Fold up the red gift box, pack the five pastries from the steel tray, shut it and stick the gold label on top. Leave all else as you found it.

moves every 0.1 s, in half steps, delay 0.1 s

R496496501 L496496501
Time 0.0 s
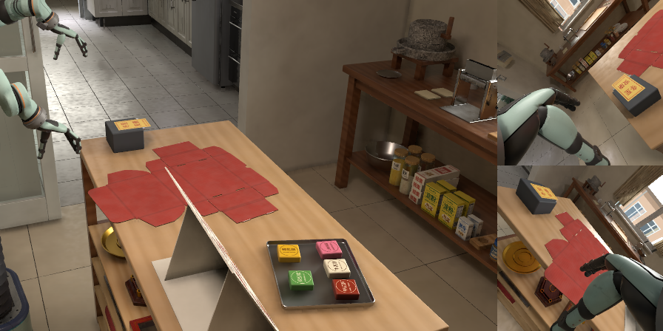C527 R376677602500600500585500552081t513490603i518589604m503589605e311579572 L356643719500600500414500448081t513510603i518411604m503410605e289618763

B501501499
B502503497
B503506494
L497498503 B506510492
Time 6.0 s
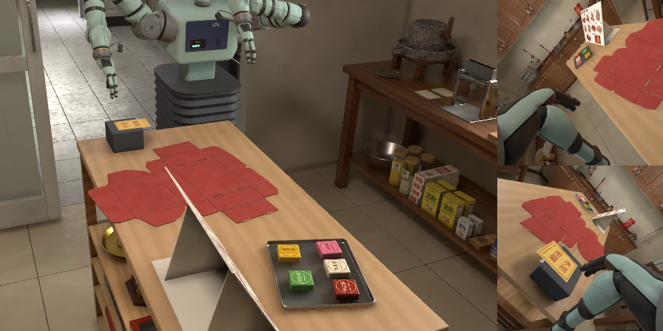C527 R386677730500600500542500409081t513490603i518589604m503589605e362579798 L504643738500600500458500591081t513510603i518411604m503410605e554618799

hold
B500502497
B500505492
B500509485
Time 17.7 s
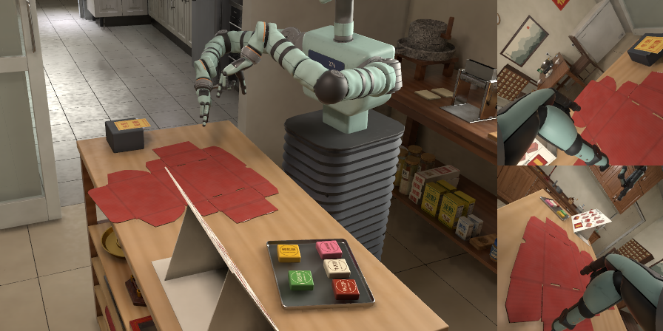C527 R472693704500597475498475403054t513494605i513583606m505537562e484649809 L495651659496600500590504543052t513506604i513420607m505464562e565629614

R504504501t500501500i500503499m499500500 L548566453499534509500t500497500i500497499m500501500
R503504501t500501499i500502498 L546566455499534509500t500497497i500499498
R503504501t500498498m500500501 L546566454499534509500t500500494i500498496m500500501
R503506501t500503495i500496492 L545568452499536509500t500497494i500503495
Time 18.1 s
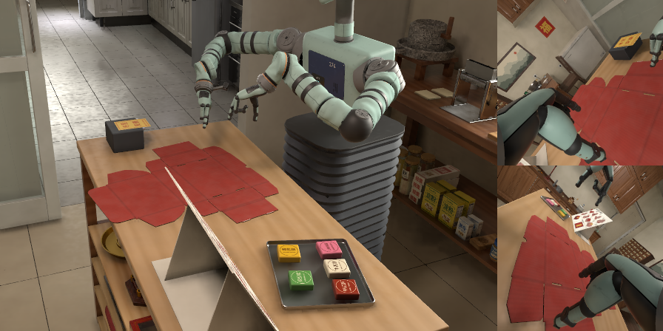C527 R472694704500597475498476403048t513498605i513579607m505537562e485650809 L504666648489599501598511517046t513501605i513420606m505464562e584651604

R502508499t500504494i500497494 L546568454501536508500t500497494i500504494
R502508499t500508489i500494489 L546568454499534509500t500495493i500504494
R503510501t500504494i500497494 L545568452499534509500t500495493i500504494e595546507
R503518501t500504494i500497494 L544572454499534509500t500495494i500504494e585540515
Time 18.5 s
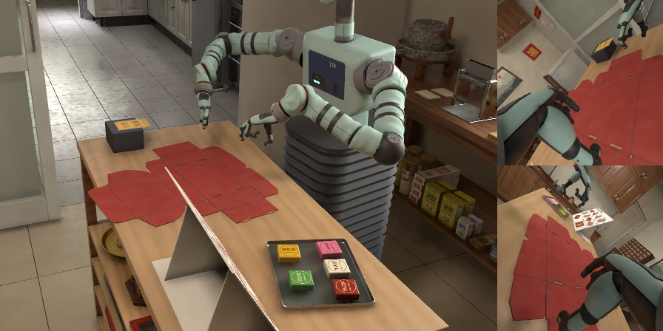C527 R472697704500597476498476403040t513504598i513574599m505537563e485651808 L514682638482598504598518491039t513496597i513425599m505464563e608665602

R502530499t500505495i500496496 L539578458499532509500t500496496i500504494e571534519
R503544501 L531586467498526507500t500497498i500504496e552536523
R503556501t500504499i500496499m500500499 L521596481499516503500t500495500i501505500m500500499e530546526
R501548502501500502500t500510499i501489497m500500497 L510580492498508501500t500499500i500501500e514540523
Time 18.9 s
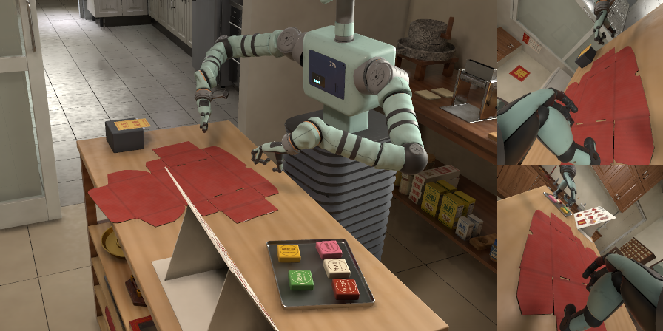C527 R472704704500597476498476403031t513510591i513569592m505537563e485655808 L522700628478597508592524468030t513490591i513431592m505463563e624673606

R501524502t500500499i500499500m500499500 L504538499
Rt500498499i500503500m500500501 Li500499499
L503498501
Lm500500501
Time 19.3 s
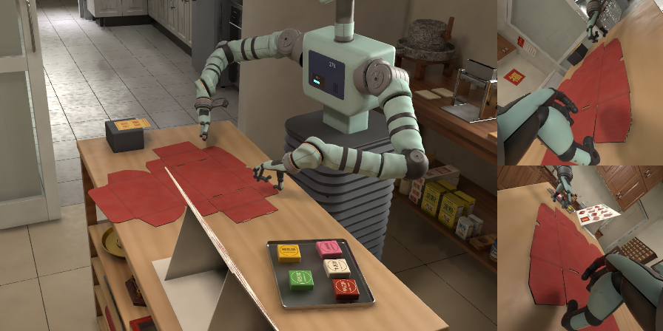C527 R472711704499597476498476403026t513513591i513565591m505536562e486659807 L523711627478597509590524465028t513489591i513432592m505463562e626678609

hold
hold
L501496502
R503494501 L501494502
L503494501
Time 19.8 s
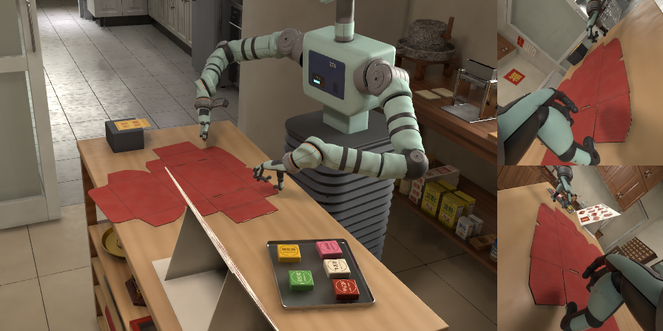C527 R472711704499597476498476403029t513511590i513568591m505537563e486659807 L523711627478597508591524465029t513489591i513432591m505463563e626678609

hold
L503496501
hold
R502500499 L501500502
R504514499 L503516503
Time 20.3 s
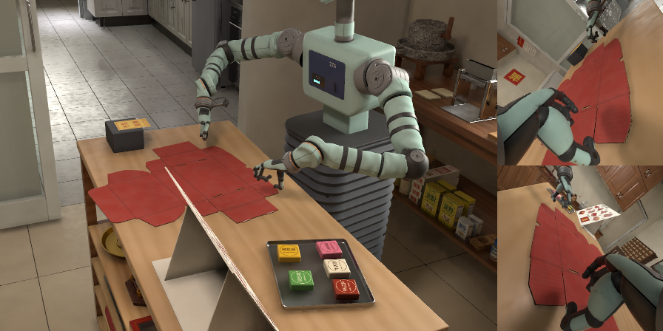C527 R472710704499597476498476403029t513511590i513568591m505537563e486659807 L523711627478597508591524465029t513489591i513432591m505463563e626678609

R506532498 L505532503
R504530501 L503530503
R503520501 L503520501
R503514501 L503512501
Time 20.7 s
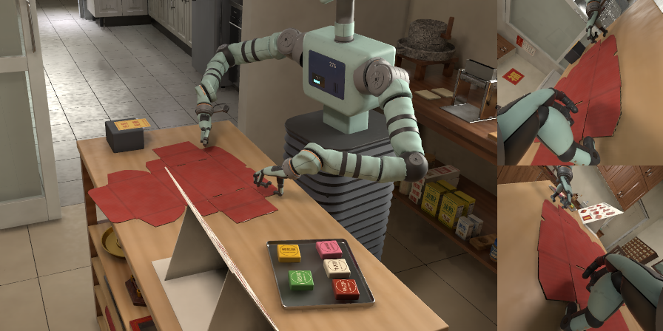C527 R472716704499597476498476403029t513511590i513568591m505537563e487663806 L524717628478597509591524465029t513489591i513432591m505463563e627681611

R503510501 L501510502
R502504499
R502500499500498500500 L503500501
hold
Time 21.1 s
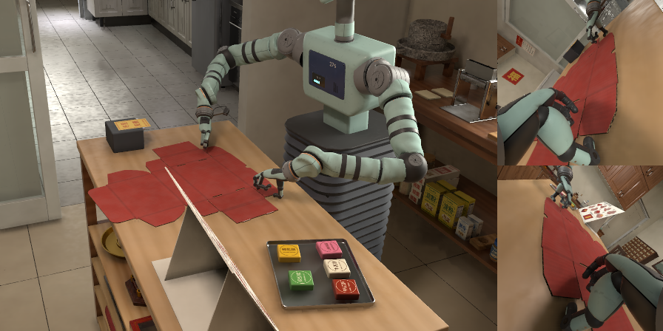C527 R473719704499597476498476403029t513511590i513568591m505537563e487664806 L524719628478597508590524465028t513489591i513432591m505463563e626682611

hold
L502502499
L502504499
hold
L500504500t500501500
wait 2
R506500494 L496502508t500502500
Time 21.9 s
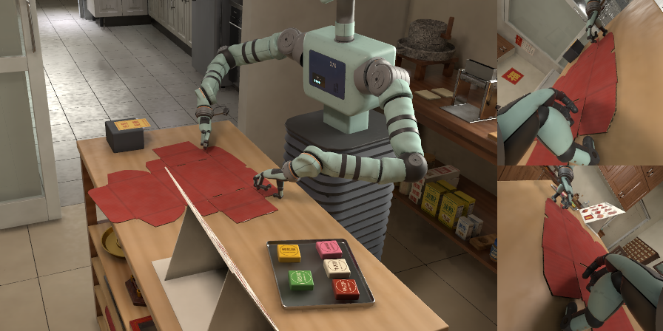C527 R473719704500597476499476403029t513511590i513568591m505537563e487664806 L524719628478597508591523465028t513488590i513432591m505463563e626682611

R510500486 L492500513
R512500484 L490500516t501501500
R510500486 L492500515
R510500491 L494500513t503499500
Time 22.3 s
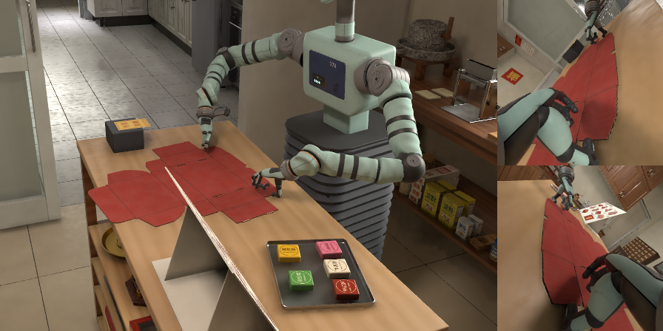C527 R474718702499597476499476403030t511510591i513568591m505537563e487665804 L523719629478597508591523465030t511491591i513432591m505463563e625683611

R508498491t504502500 L495498510
R506494492 L496494508503498503500t506497499
R504488494t506503499 L496488508t507496499
R506480494t507504499 L496480508t508495498
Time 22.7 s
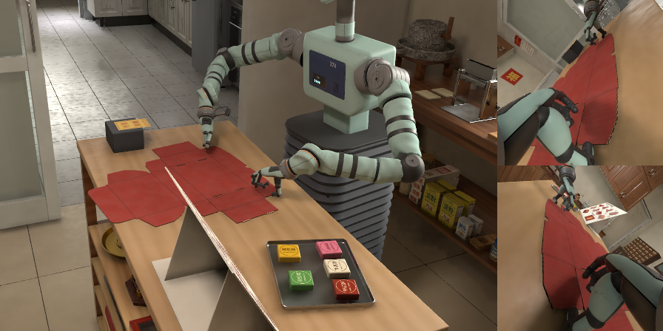C527 R474718701499597477499477403032t509508591i513568591m505537563e487665804 L522718630478597508591523465032t509493591i513432591m505463563e625683612

R508470493497502499500t507505498 L497472511t508494498
R512456486492508501500t508506498 L493458517504492507500t508493497
R518446477487514500500 L485446524506486511500t508493497
R525446467485518499500t510507497 L478446535506484513500t509493497
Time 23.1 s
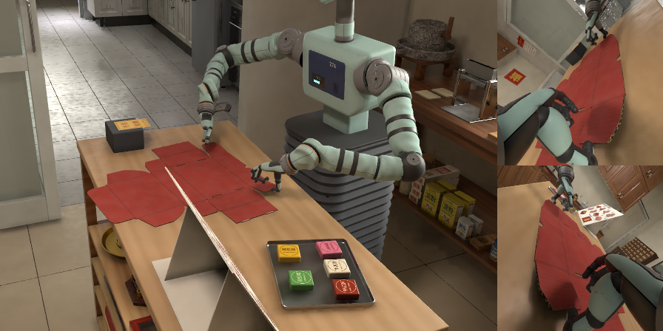C527 R475712700498597475497475403032t509508592i513568591m505537563e486663805 L522712631476597508591525467032t509492592i513432591m505463563e625681610

R528458457487518498500 L469458542506482513500t509494497e476536523
R529474448491518499500t511504498 L463474548505480509500t509497498
R531486446494518500500t506500500i500498500 L460484551502482506500t504501501i500502500
R535498445496518501500t500498502i500497500m500500499 L462496552501482504500t498502502i500503499m500500499
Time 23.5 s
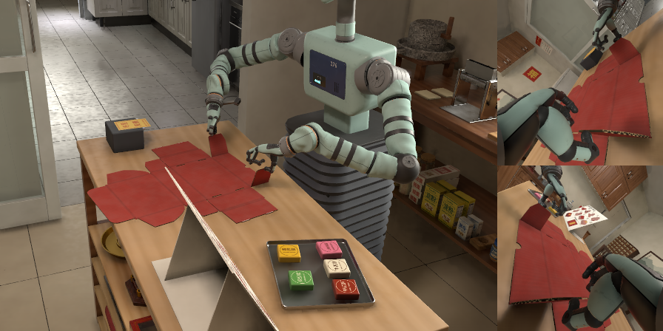C527 R480701692495595468485468406023t515517588i513568591m505537563e487668801 L516701638468595507592533479022t516482588i513432591m505463563e620685613

R538508448496518501500t497501502i501493499m500500498 L467508553501482502500i500503500
R538518456496512501500t498510499i502487496m500500497 L472518551499488503500i500502500
R536530463498506501500t500513497i502487496m500500497 L479530547t499497500i501504499m500500499
R531538471t501514496i502488496m500500497 L485540538t500496500i501504499m500500498
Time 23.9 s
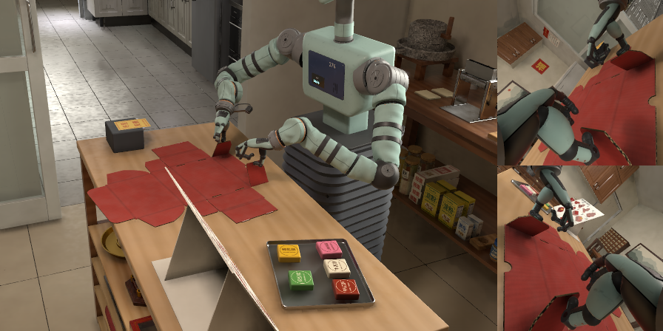C527 R487704681491594467475466409017t514519590i514560590m505537561e490682789 L508704649467594504594534490022t514484590i513435591m505463562e610694622

R522546478t499493502i499506503m500500503 L488546527t500495500i500505499m500500498
R514542485t499487504m500499503 L491542518t500495500i500504500m500500498
R510532491t498485504i498509504 L495534512t500495499i500504499m500500498
R505518496t499490502m500500501 L498516507t500503501i500498501m500500503
